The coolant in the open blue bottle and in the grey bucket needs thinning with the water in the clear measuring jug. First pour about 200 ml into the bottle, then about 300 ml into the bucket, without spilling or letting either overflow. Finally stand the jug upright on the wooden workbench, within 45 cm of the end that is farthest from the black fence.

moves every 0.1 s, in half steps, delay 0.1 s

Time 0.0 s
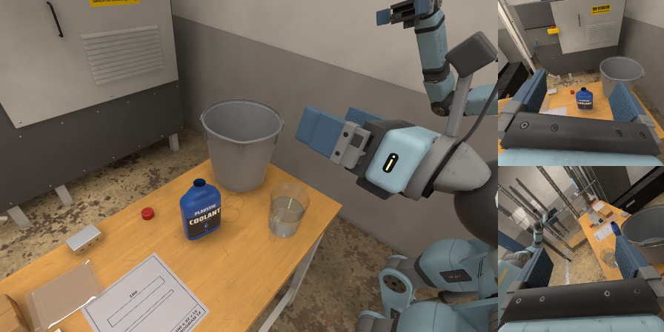C540 R605526453422507438446543572094e704601481 L528539318435507576574528561094e587580198

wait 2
L501504504500502500500
L503510511500506500500
L506516518502512499500e499508504
L508524525505516497500e498514508
L509528529505518497500e499516506
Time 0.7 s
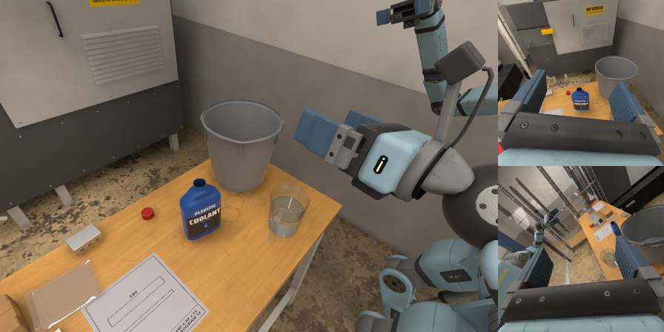C540 R605526453422507438446543572094e704601481 L529541321440506580578526557094e587580199

L512532534507520498500e496514507
L517536539509522498500e496516509
L521540542513524499500e497520512
L523540543517524498500e497520512
L523540541519524497500e495520513
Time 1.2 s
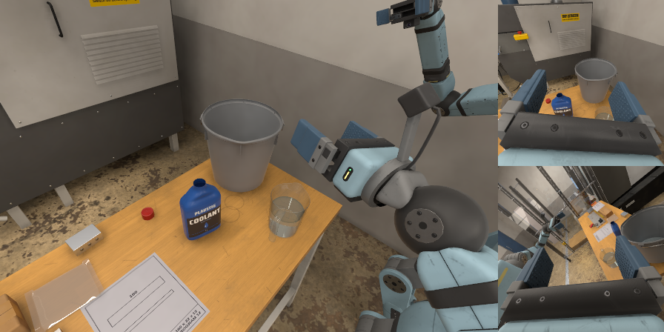C540 R605526453422507438446543572094e704601481 L533551332458499591589520542094e586585201

L523540541523522497500e492522515
L521542540526516496500e492522517
L520544538528512495500e492522517
L519546533531508493500e491520518
L514552528529502491500e491520518
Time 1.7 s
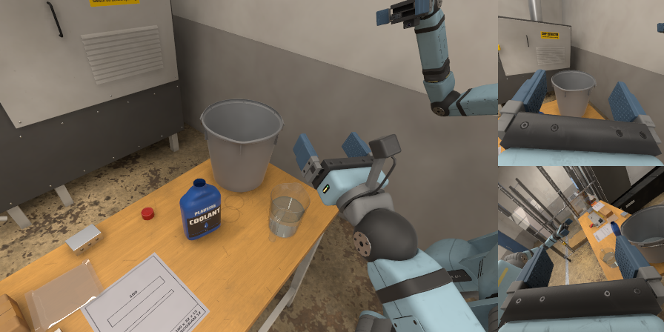C540 R605526453422507438446543572094e704601481 L539563343472478593595508530094e584592206

L510556525525494490500e489520520
L507564522524488487500e487522521
L503570519520482486500e488522524
L502578515514478485500e490522524
L507586512508476483500e488520524
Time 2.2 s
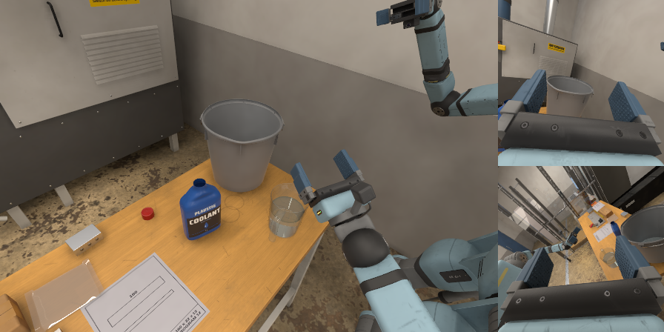C540 R605526453422507438446543572094e704601481 L541581349459461582591489540094e582599212

L508592508502472484500e488520524
L511596505496472484500e488518524
L514600501490472483500e488516524
L519598497483472484500e488514522
L522594493479474485500e489512520
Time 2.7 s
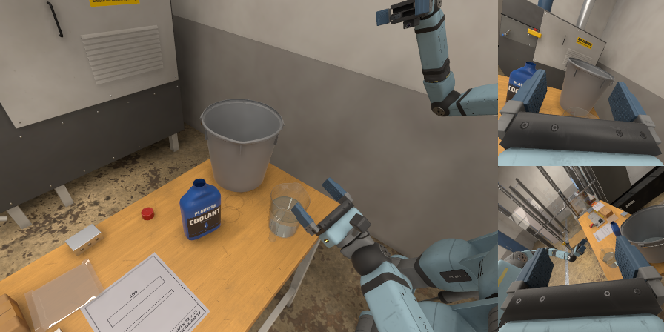C540 R605526453422507438446543572094e704601481 L544607350433471569574478563094e579604219

L525590490479476487500e489512520
L526584486476478490500e489510518
L526576486476482490500e490508516
L524566485478486490500e492506515
L522556485479488493500e493506513
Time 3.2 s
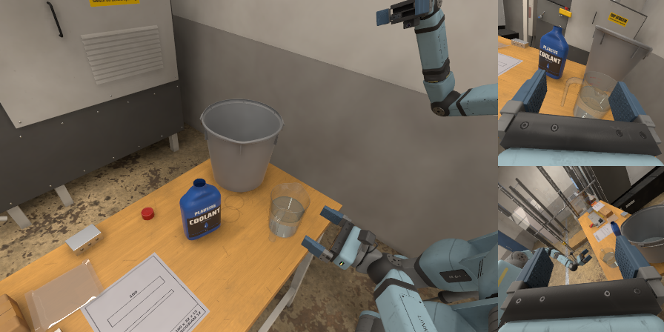C540 R605526453422507438446543572094e704601481 L552631347418493557557487581094e576608224

L520544484483490496500e493504511
L515532487486492497500e496502507
L510522492490496498500e497502505
L505512497494498499500e497502503
hold
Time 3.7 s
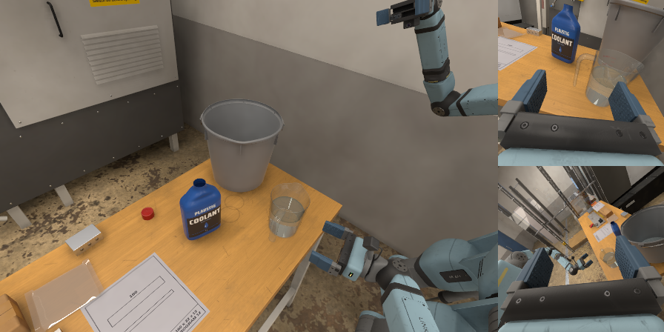C540 R605526453422507438446543572094e704601481 L556640343414503551551497586094e575609227

hold
L493506504500500500460
L483514510500500500460
L476520515500500500460
L473522516500500500460
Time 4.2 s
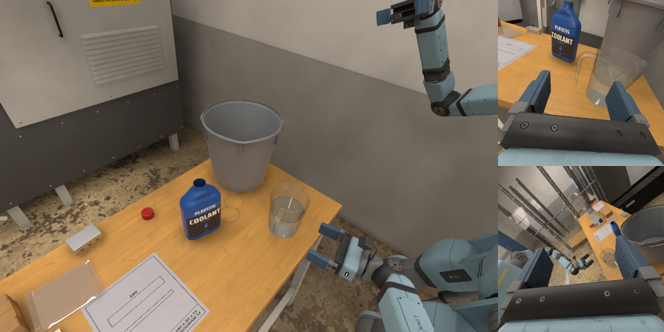C540 R605526453422507438446543572094e704601481 L553642345414503551550497586072e574609228

L471522516500500500470
L471520516
L471518516
L471518518
L471516518
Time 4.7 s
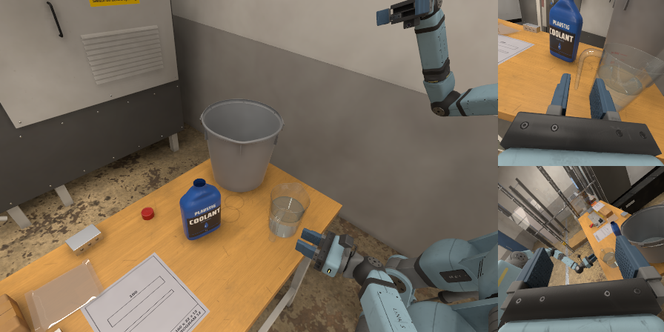C540 R605526453422507438446543572094e704601481 L545648349414503550550497586032e574612232

L471514518
L469512517
L469512519500502498500
L469510519
L469508519500500500500
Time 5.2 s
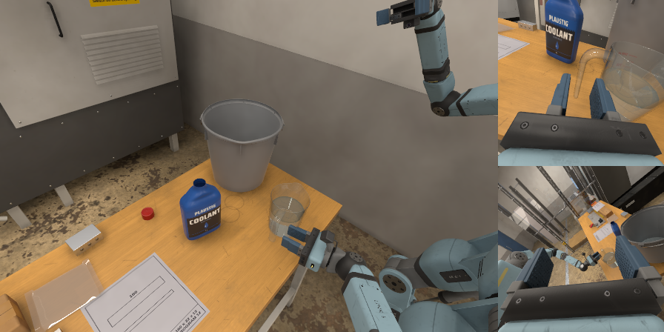C540 R605526453422507438446543572094e704601481 L537652355414504551551497586032e572615237

L469506519
L469504519
L471504516e487498518
L477502511
L488500507
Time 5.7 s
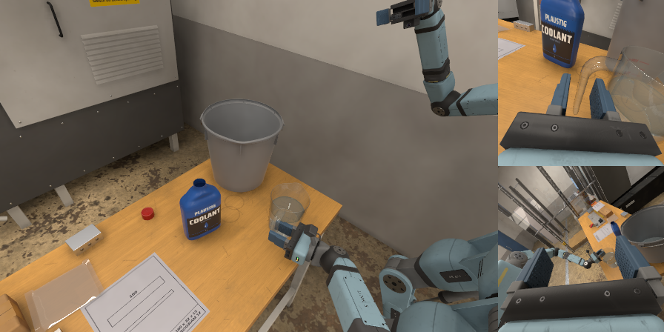C540 R605526453422507438446543572094e704601481 L528653360414503551551497586032e570616242

hold
L500500500
L500500500500500500468
hold
hold
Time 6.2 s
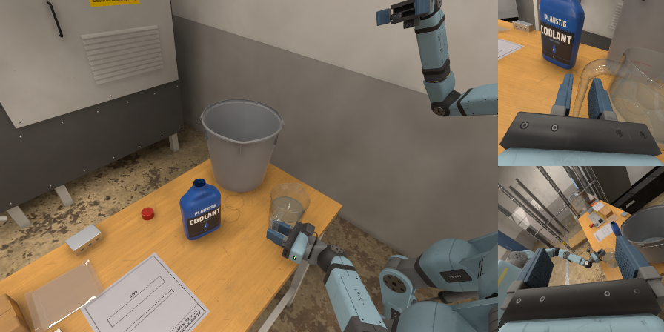C540 R605526453422507438446543572094e704601481 L527653360414503551551497586015e569616243

hold
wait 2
L500488500502500499500
L499472498505500497500
L497450497507500496500
L494434492
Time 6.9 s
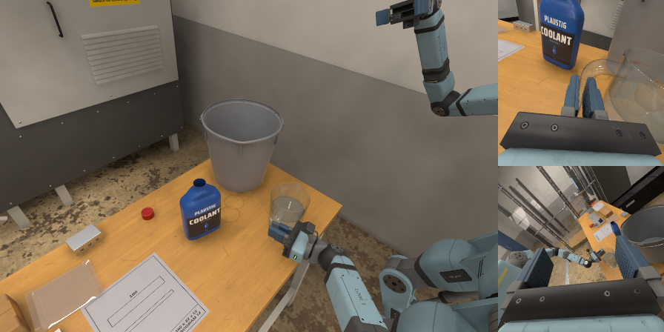C540 R605526453422507438446543572094e704601481 L527651360414504551551497586009e569615242

L485420484
L477412476506498499500
L469416468
L462422462506496499500
L455428456504496501500
